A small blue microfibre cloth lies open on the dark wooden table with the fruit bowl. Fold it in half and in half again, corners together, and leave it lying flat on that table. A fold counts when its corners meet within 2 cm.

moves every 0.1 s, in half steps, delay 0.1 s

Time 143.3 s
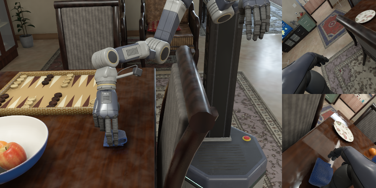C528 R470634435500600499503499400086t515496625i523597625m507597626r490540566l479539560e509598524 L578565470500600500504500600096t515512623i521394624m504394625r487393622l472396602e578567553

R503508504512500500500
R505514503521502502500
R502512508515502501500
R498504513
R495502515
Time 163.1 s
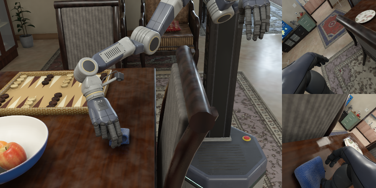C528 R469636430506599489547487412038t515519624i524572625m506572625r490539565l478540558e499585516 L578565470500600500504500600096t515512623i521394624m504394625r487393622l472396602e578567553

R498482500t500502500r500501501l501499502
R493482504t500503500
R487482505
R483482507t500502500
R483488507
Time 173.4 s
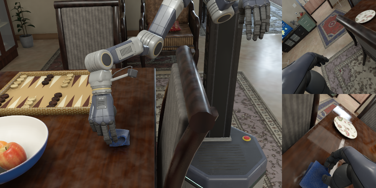C528 R469634432508599509499509400024t515527624i524564625m506567625r490541563l479539558e502590519 L578565470500600500504500600096t515512623i521394624m504394625r487393622l472396602e578567553

R501494496t500499500i500504500
R502494498r500500502l500500501
R502492500r500500502
R500488502
R500484502500498502500
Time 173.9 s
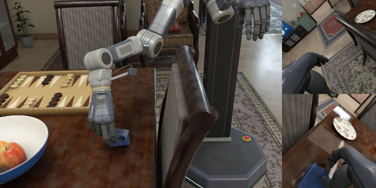C528 R469632430508599509499509400031t515524624i524569625m506570625r490541565l479539560e502589518 L578565470500600500504500600096t515512623i521394624m504394625r487393622l472396602e578567553

R497484505493488506500
R493486507485474507500
R486494513478462504500
R478500515474456501500
R474502513476460501500
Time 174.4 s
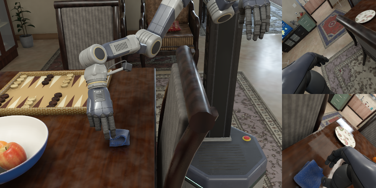C528 R466629432504600498521497402031t515524624i524569625m506570625r490541566l479539560e500589520 L578565470500600500504500600096t515512623i521394624m504394625r487393622l472396602e578567553

R478504511482470500500
R489502506492484500500
R499500504498494500500
hold
hold
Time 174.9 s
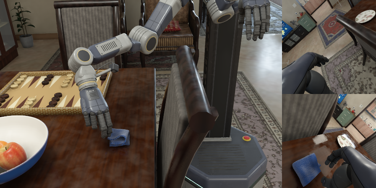C528 R463629433505599488539487409031t515524624i524569625m506570625r490541566l479539560e497585520 L578565470500600500504500600096t515512623i521394624m504394625r487393622l472396602e578567553

hold
hold
R514496497502514502500
R529492494507528503500
R545492489506532501500
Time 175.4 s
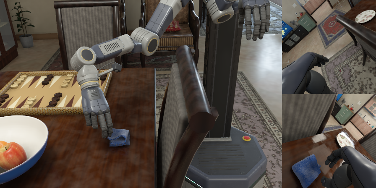C528 R464629432504599489533489406031t515524624i524569625m506570625r490541566l479539560e498587520 L577565470500600500504500600096t515512623i521394624m504394625r487393622l472396602e578567553

R554494483504530501500
R551502481502518502500
R542510483
R525518491
R510520498
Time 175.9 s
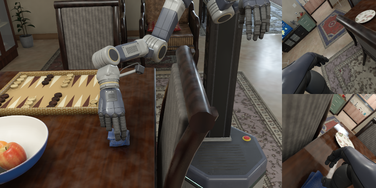C528 R476630428501600492516492402031t515524624i524569625m506570625r490541566l479539560e506596523 L578565470500600500504500600096t515512623i521394624m504394625r487393622l472396602e578567553

R508514500
R510506500
R512502500e496500503
R514502499
R512502500
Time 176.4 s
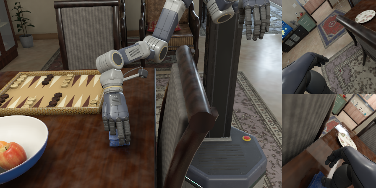C528 R478632427501600492516492402031t515524624i524569625m506570625r490541566l479539560e507597524 L578566470500600500504500600096t515512623i521394624m504394625r487393622l472396602e578567553

R512502500
R508500500
R504500501
hold
hold
R500486502
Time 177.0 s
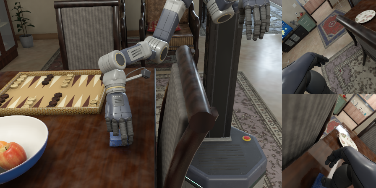C528 R480632427501600492516492402031t515524624i524569625m506570625r490541566l479539560e508597524 L578565470500600500504500600096t515512623i521394624m504394625r487393622l472396602e578567553

R499472506
R488466523494502499500
R478472541489504498500
R470482555487506498500
R468492564485504497500
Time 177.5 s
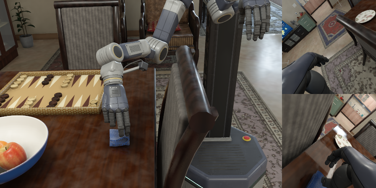C528 R477626431502599487514487402031t515524624i524569625m506570625r490541566l479539560e507599527 L578566470500600500504500600096t515512623i521394624m504394625r487393622l472396602e578567553

R466498566483504497500
R468504566484502499500
R475508556485502499500
R480510545489502498500
R491506524
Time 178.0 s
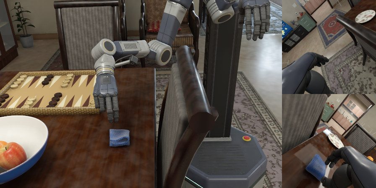C528 R469625448502596473510472404031t515524624i524569625m506570625r490541566l479539560e512607539 L578565470500600500504500600096t515512623i521394624m504394625r487393622l472396602e578567553

R498502509498500500500
hold
hold
R502480510502500500500t500495500i500505500m500505500
R500460522504502499500t500487500i500513500m500513500
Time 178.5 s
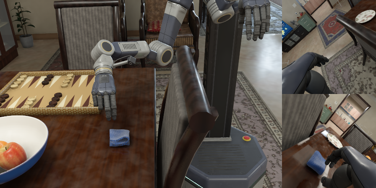C528 R467626451503595470510470405031t515524624i524569625m506570625r490541566l479539560e514608541 L578565470500600500504500600096t515512623i521394624m504394625r487393622l472396602e578567553

R499442533504504501500t500486500i500514500m500514500
R499434537506504501500
R500438533
R501454524504502499500
R499476515
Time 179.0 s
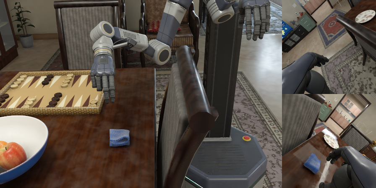C528 R467611459502596474508474404059t515510624i524584625m506584625r490541566l479539560e511606542 L578565470500600500504500600096t515512623i521394624m504394625r487393622l472396602e578567553

hold
R502500502
hold
R504502499
R506516491504500501500
R510532480511500502500
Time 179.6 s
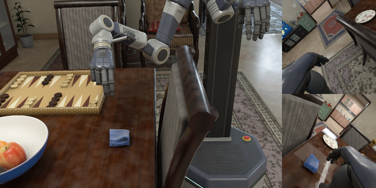C528 R467609460502597475507475403060t515509624i524584625m506585625r490541566l479539560e510606541 L578565470500600500504500600096t515512623i521394624m504394625r487393622l472396602e578567553

R514552471513500502500
R516568466515500501500e498498492
R513574473513500502500
R507568482507500503500
R506552491
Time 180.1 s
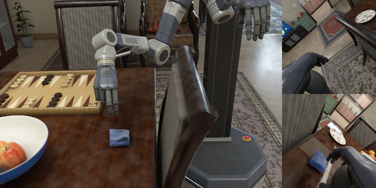C528 R469623453501599487507487401060t515509624i524584625m506585625r490541566l479539560e510606539 L578566470500600500504500600096t515512623i521394624m504394625r487393622l472396602e578567553

R503536495500500500500
R502528498
R502526500
R502526500
R502524502
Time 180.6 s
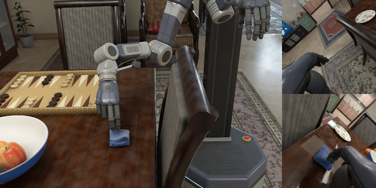C528 R470634451501599488507488401060t515509624i524584625m506585625r490541566l479539560e512607540 L578565470500600500504500600096t515512623i521394624m504394625r487393622l472396602e578567553

R502514502
hold
hold
R500484502
R500468502
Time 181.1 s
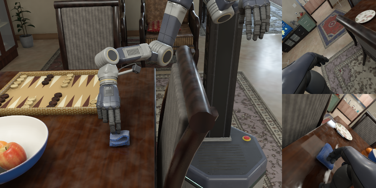C528 R470637451501599488507488401060t515509624i524584625m506585625r490541566l479539560e513607540 L578565470500600500504500600096t515512623i521394624m504394625r487393622l472396602e578567553

R501460504
R501456506
R498442511498500500500
R496430519494500499500
R492426530487500498500
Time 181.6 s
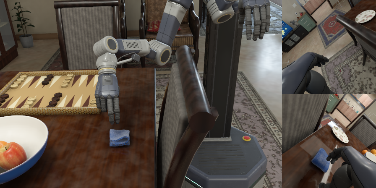C528 R470625452501599487507487401060t515509624i524584625m506585625r490541566l479539560e511606539 L578565470500600500504500600096t515512623i521394624m504394625r487393622l472396602e578567553

R489430537485500499500
R489446535487500498500
R491464528490500500500
R497482515494500499500
hold
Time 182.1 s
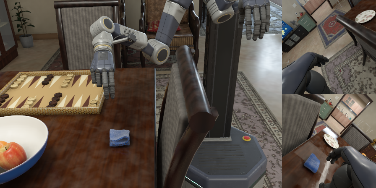C528 R467609460501597476507476403060t515509624i524584625m506585625r490541566l479539560e510606541 L578565470500600500504500600096t515512623i521394624m504394625r487393622l472396602e578567553

hold
hold
R510504488504500501500t500510500i500491500m500491500
R520508469511502502500t500513500i500487500m500488500
R531518451516502501500t500513500i500488500m500488500
